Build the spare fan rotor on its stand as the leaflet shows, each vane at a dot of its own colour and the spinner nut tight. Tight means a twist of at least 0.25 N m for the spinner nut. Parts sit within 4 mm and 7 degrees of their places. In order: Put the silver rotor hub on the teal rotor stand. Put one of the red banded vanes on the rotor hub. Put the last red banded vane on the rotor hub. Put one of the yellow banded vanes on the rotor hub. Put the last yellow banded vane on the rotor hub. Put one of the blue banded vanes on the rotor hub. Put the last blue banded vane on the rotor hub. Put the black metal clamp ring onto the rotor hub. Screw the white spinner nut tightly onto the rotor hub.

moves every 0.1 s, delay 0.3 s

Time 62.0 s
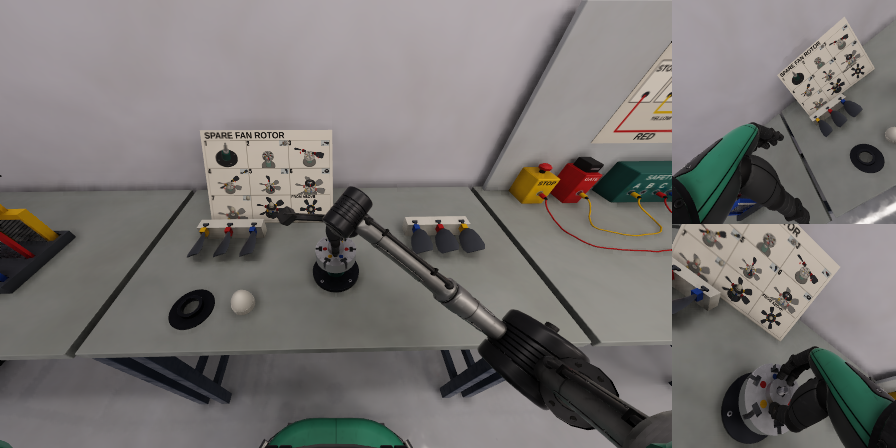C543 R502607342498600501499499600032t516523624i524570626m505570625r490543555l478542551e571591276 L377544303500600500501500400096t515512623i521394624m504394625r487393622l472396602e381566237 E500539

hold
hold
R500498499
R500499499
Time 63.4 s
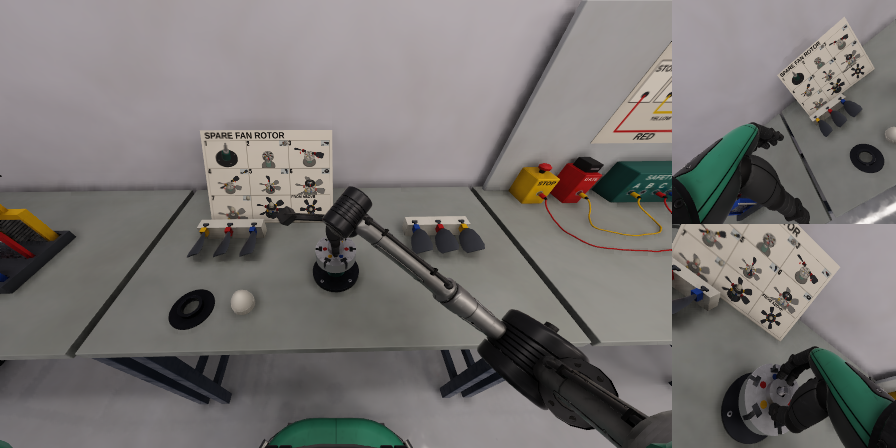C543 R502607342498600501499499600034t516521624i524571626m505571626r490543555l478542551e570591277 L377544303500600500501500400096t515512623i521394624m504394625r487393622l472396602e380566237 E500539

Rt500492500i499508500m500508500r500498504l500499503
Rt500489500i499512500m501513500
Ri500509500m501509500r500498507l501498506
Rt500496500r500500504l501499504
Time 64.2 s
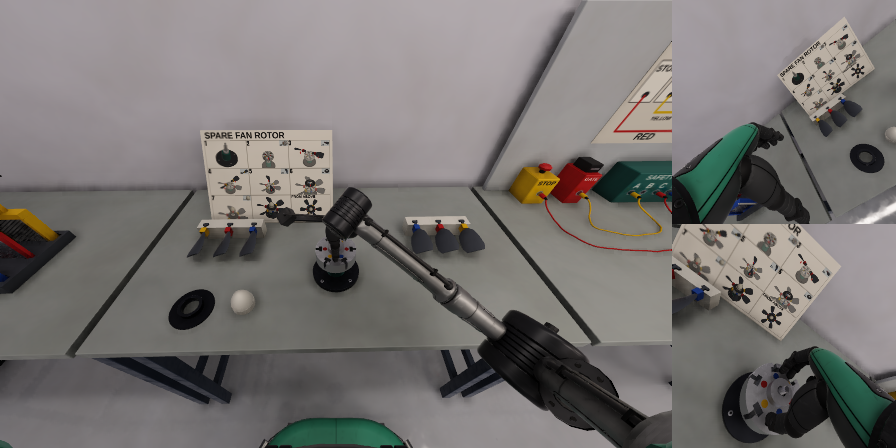C543 R502608342498600500499500600059t515510624i524584626m506584626r490541562l479539557e570591276 L377544303500600500501500400096t515512623i521394624m504394625r487393622l472396602e381566237 E500539

hold
Rr500499501
Rr500499501
R500498500t500494500i500506500m500505500
R500495500t500489500i500511500m500511500
R500490500t500484500i500515500m500516500
R500486500i500510500
R500484500i500506499m500507499
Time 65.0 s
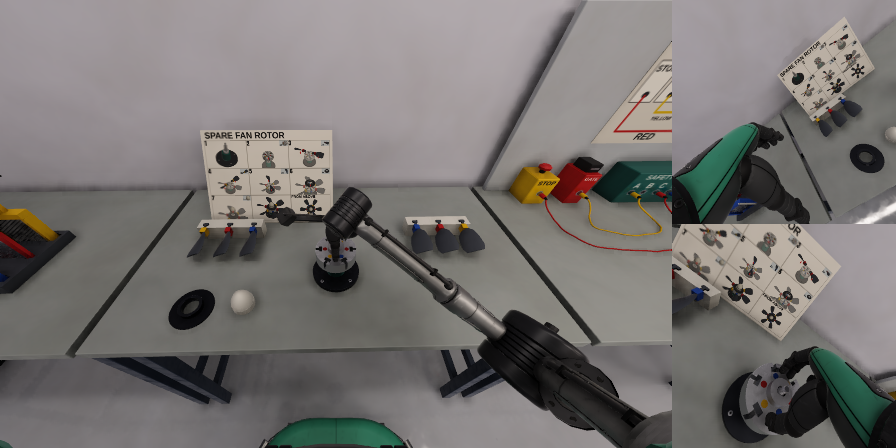C543 R502608342498600500499500600059t515510624i524584626m506584626r490540566l478539559e570591276 L377544303500600500501500400096t515512623i521394624m504394625r487393622l472396602e381566237 E500539

R500484500t500498500
R500486500
R500488500i500501500
R501492500
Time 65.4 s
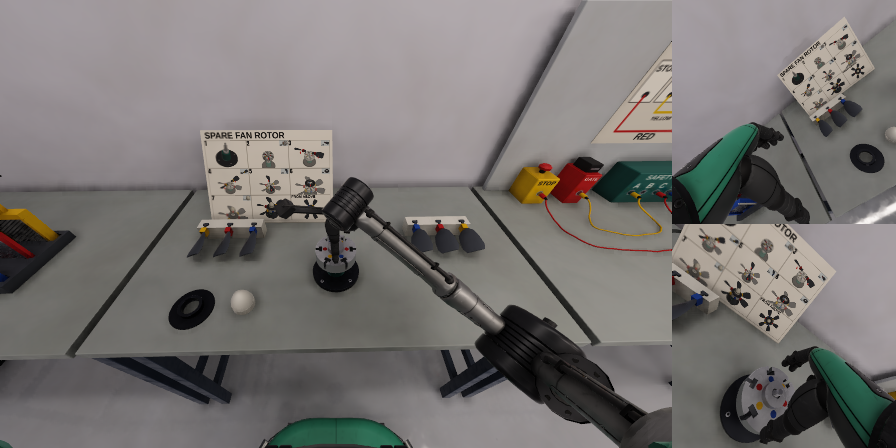C543 R502602342498600501499499600092t515493625i524600626m506601626r490540566l478539559e570590278 L377544303500600500501500400096t515512623i521394624m504394625r487393622l472396602e381566237 E500539

hold
hold
hold
hold
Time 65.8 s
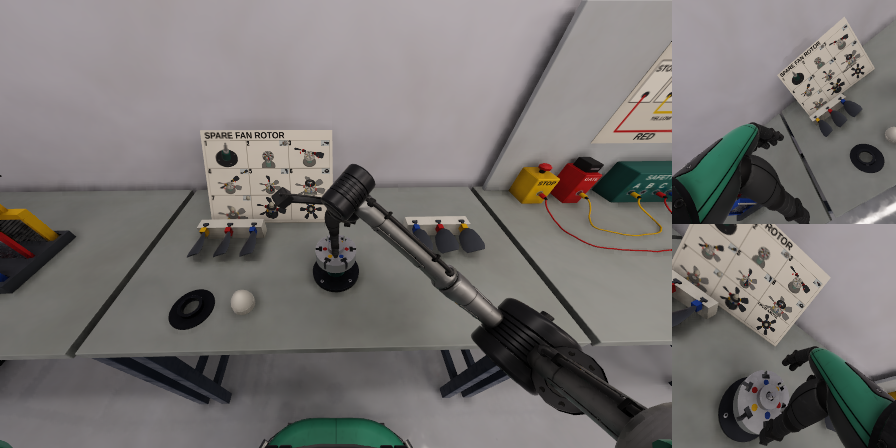C543 R502598342498600501499499600094t515493624i524601625m506601625r490540566l478539559e569588280 L377544303500600500501500400096t515512623i521394624m504394625r487393622l472396602e381566237 E500539

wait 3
Ri499500500m500499500
Rt500499500i497501500m499485499
R500500499t500497499i495503499m498456483
Rt500496499i493504499m499449464
Rt500496499i494503499m501462453
hold
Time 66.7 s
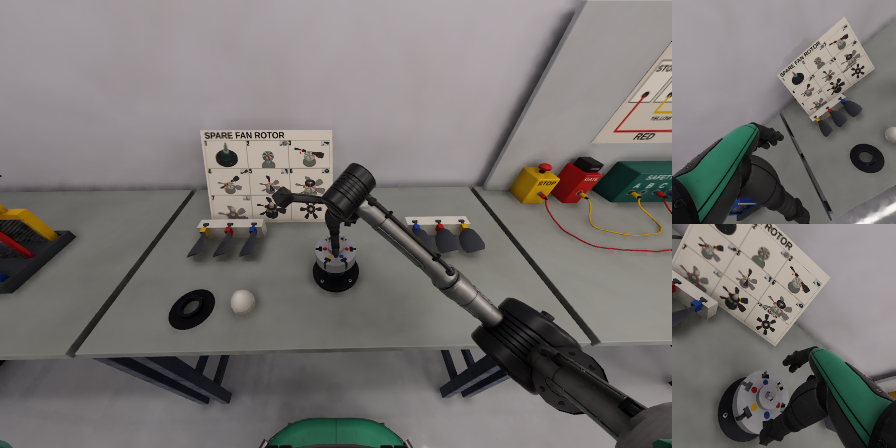C543 R502598342498600500499500600090t515492624i522602625m506592625r490540566l478539559e569588280 L377544303500600500501500400096t515512623i521394624m504394625r487393622l472396602e381566237 E500539

hold
Rm501499496
hold
R504500502500501500500t500505501i500495501m500500499
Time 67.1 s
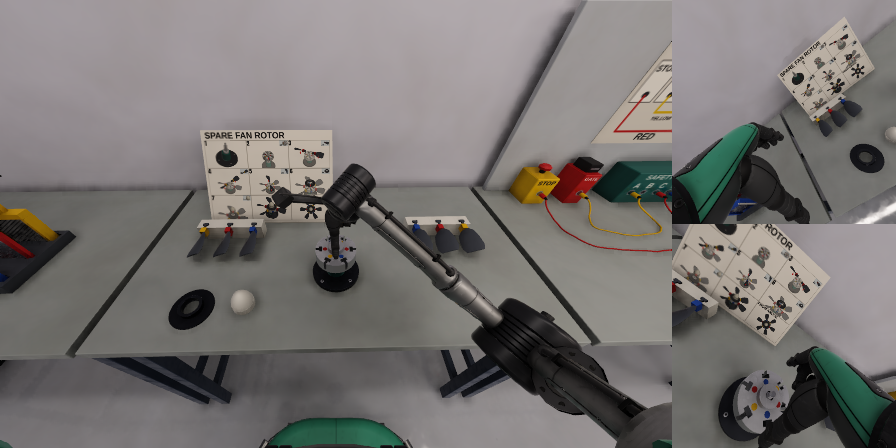C543 R502598342498600500499500600072t515488623i515605624m506544577r490540566l478539559e569588280 L377544303500600500501500400096t515512623i521394624m504394625r487393622l472396602e381566237 E500539

R510501504500505500500t500511501i500489501
R519502507500510500500t500514501i500488501
R527503511500515500500t500513500i500492499
R532503513500517500500t500512500i500491499
R533503514500518499500t500513500i500489500
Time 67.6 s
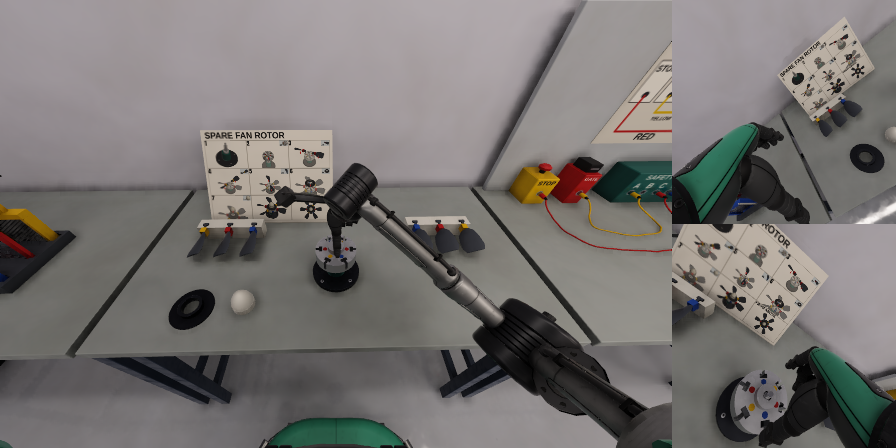C543 R503598342498600500502500600063t515493624i515598626m506544575r490540566l478539559e569588280 L377544303500600500501500400096t515512623i521394624m504394625r487393622l472396602e381566237 E500539

R533503513499518499500t500513500i500488500
R533503513500518499500t500512500i500488500e507497501
R532503513500518500500t500499500i500499500e507496501
R532503514500518500500t500507499i501491499m500500499r500500499l501500499e505496502
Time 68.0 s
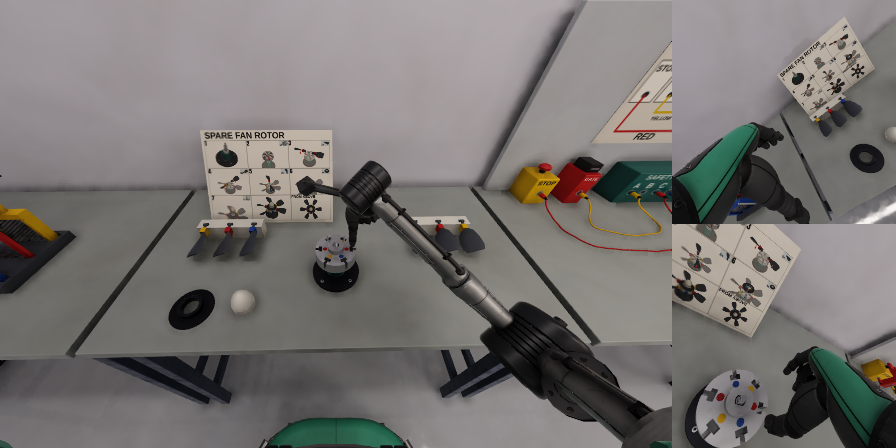C543 R515599347498600501525500597040t516509624i515584625m506544574r490540566l478539559e572589279 L377544303500600500501500400096t515512623i521394624m504394625r487393622l472396602e380566237 E500539

R533504514500518499500t500499500i500498500m501500500r501500500l501500500
R533504514500518499500t500503500i500496500m501500500r501500500
R532503513500518499500t500503500i500496500m500500501r500500501
R533504513500518500500t501518497i502483496m500500498r499500498l500500499
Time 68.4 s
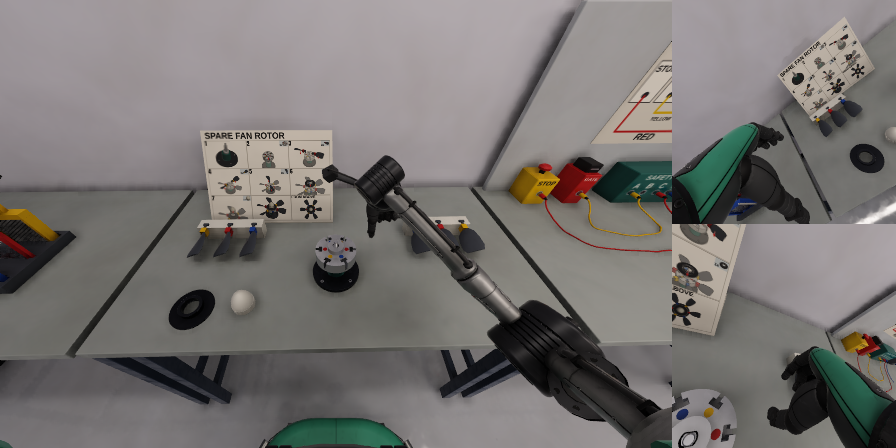C543 R529601353499600500549500587028t515517624i516576625m506544574r490540566l478539559e574588279 L377544303500600500501500400096t515512623i521394624m504394625r487393622l472396602e381566237 E500539

R533505513500518500500t500501500i500499500m499500500r499500500l500500501
R533506514500518499500t499498501i499505501
R533507514500518499500r500500501
R533508513500518499500
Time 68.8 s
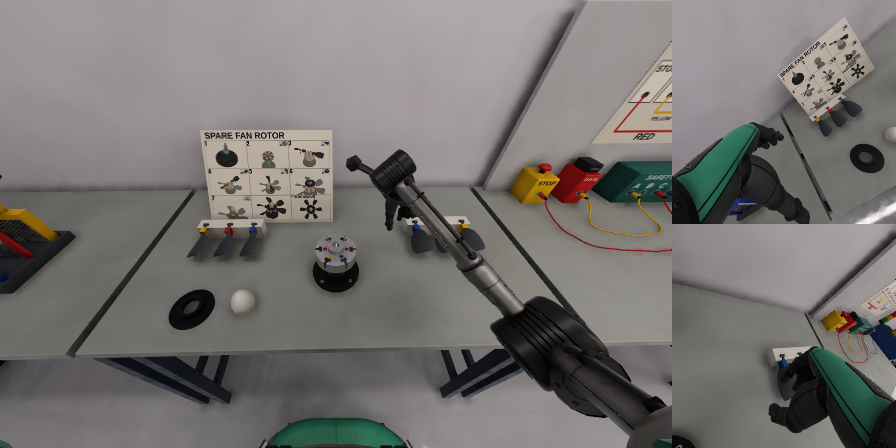C543 R542603359499600500570500572016t516525624i516566625m507544574r490540566l479539559e575586280 L377544303500600500501500400096t515512623i521394624m504394625r487393622l472396602e381566237 E500539

R533509513500518500500t500499500
R533511513500518500500
R533512513500517499500
R532514513500517499500e499489509
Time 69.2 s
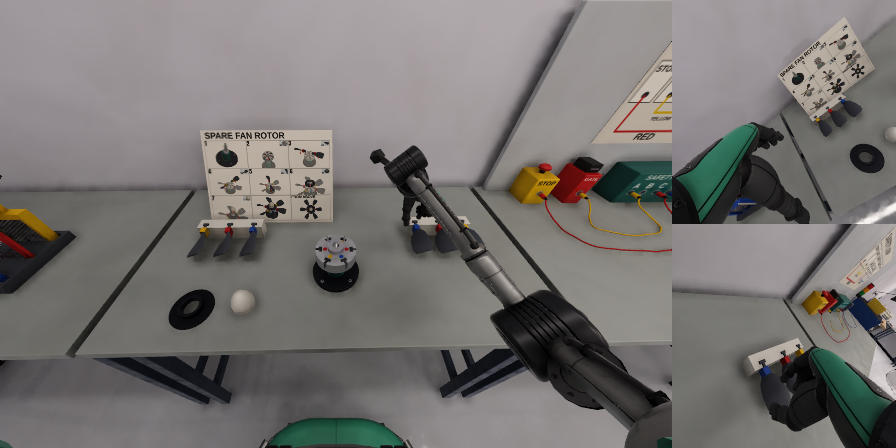C543 R556606365500600500586500551020t515523625i516571626m506544574r490540566l479539560e575584282 L377544303500600500501500400096t515512623i521394624m504394625r487393622l472396602e381566237 E500539

R532514513501518500500
R533515513501518500500
R529514511500515499500
R523511509500512499500
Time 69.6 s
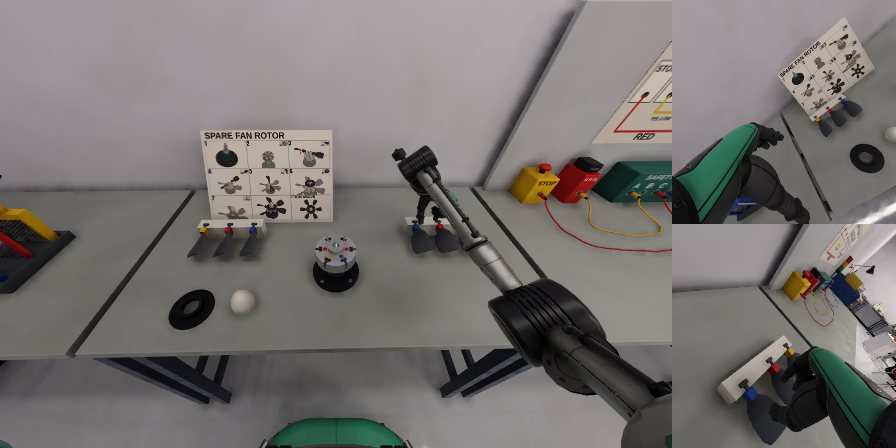C543 R568610370500600499595500531020t515522625i515571626m506544574r490540566l479539560e574581285 L377544303500600500501500400096t515512623i521394624m504394625r487393622l472396602e381566237 E500539

R514506506501508500500
R506502503
hold
hold
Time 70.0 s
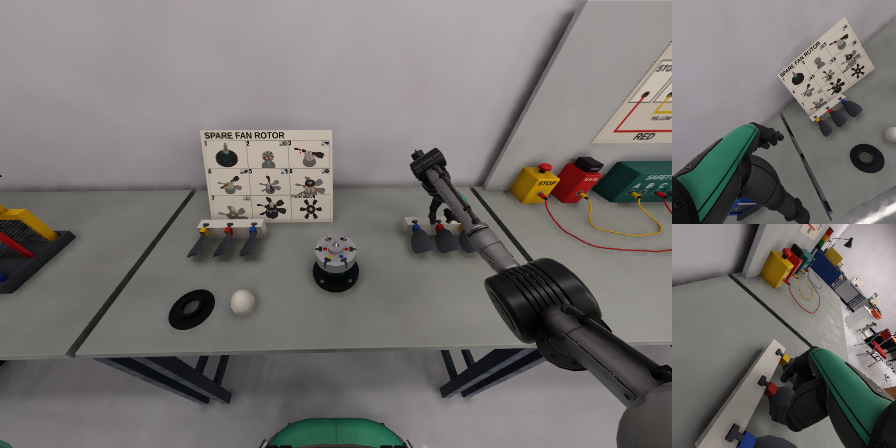C543 R581617375500600499600500506020t515522625i515571626m506544574r490540566l479539560e571575290 L377544303500600500501500400096t515512623i521394624m504394625r487393622l472396602e380566237 E500539

hold
hold
hold
hold
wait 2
